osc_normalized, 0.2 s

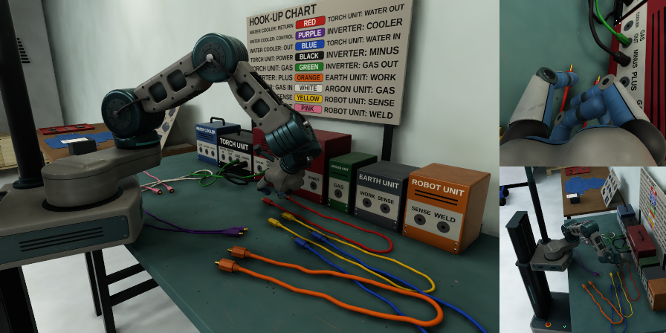R 559 66 50, 10 72 -69, 99 -13 1, 25, tips 0 -22 158, -12 0 127, 0 22 157, 24 0 97. Base. Camera 138 -742 391, 37 88 -28, 92 -39 -2

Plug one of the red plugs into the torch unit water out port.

[-0.044, 0.041, -0.050, 0.029, 0.003, 0.221, 0.68, 0.000, 0.000, 0.000, 0.000, 0.000, 0.000, 0.000, 0.000, 0.000, 0.000, 0.000, 0.000, 0.000, 0.000, 0.000]
